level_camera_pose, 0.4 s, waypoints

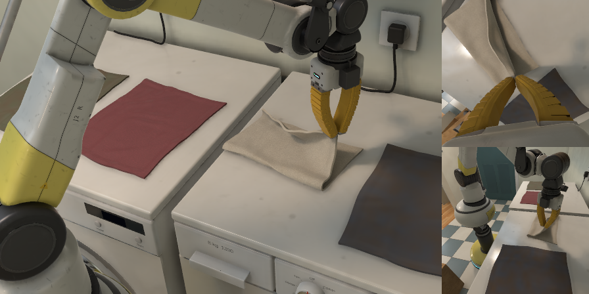R 156 747 971, 0 100 -1, 87 1 49, 0. Camera 830, -5 62 78, 100 8 0
R539687493500600499587501549000

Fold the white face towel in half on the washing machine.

R551697499500600499587500549000
